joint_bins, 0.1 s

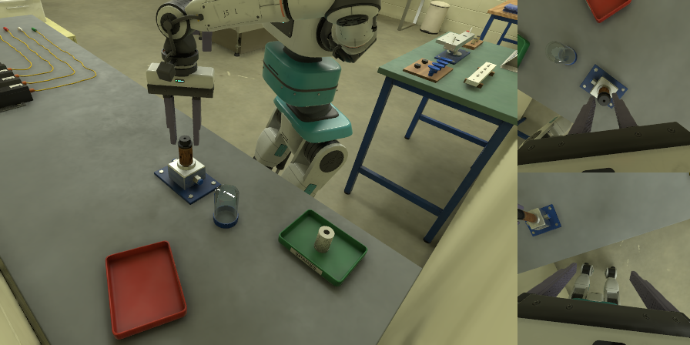R joints 103 13 -70 97 -74 111 -91, 372 -13 1103, 0 0 -100, 0 -100 0, 128. L joints -49 137 42 95 118 -72 106, 485 294 982, 0 0 -100, 95 -33 0, 40. Torso joints 353. Base. Camera 589 918 1417, -33 -69 -64, -93 36 10

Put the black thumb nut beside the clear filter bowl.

128 128 128 128 128 128 128 255 125 126 133 128 125 125 86 80 128 128 128 128
